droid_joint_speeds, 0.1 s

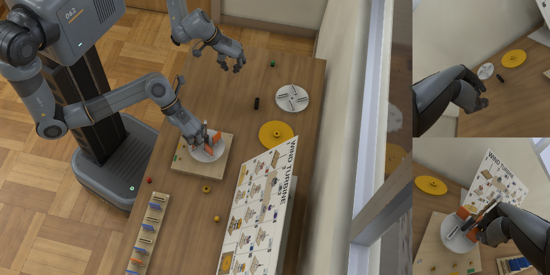R joints 4 12 -50 108 -28 -81 62, 476 -28 127, 11 -3 -99, 98 -15 11, 0, tips 17 40 123, 24 55 124, 6 54 124, -13 42 57. L joints -10 47 -32 132 -5 -84 75, 434 260 156, 3 2 -100, -88 -47 -3, 14, tips 17 -32 123, 25 -62 124, 6 -63 124, -13 -40 67. Torso joints 757. Base. Camera 904 -566 1337, -29 40 -87, 84 55 -2

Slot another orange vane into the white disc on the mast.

[0.01, -0.01, 0.00, -0.06, 0.00, 0.04, 0.02, 1.00, 0.000, 0.000, 0.000, 0.000, 0.000, 0.000, 0.000, 0.000, 0.000, 0.000, 0.000, 0.000, 0.00, 0.00, 0.00, 0.00, 0.00, 0.00, 0.00, 0.85, 0.000, 0.000, 0.000, 0.000, 0.000, 0.000, 0.000, 0.000, 0.000, 0.000, 0.000, 0.000, 0.000, 0.000, 0.000, 0.00]
